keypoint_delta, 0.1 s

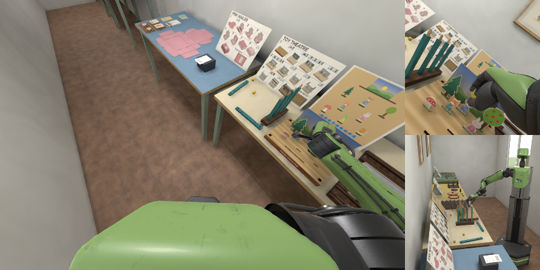R 504 538 319, 29 93 23, 63 -37 69, 17, tips 16 43 123, 21 78 126, 4 73 125, -9 33 67. Base. Camera 1500, 0 86 51, 100 0 0

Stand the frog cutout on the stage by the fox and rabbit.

R500499499498502497504498503t499500499i500500500m500500500r500500500 B500500441
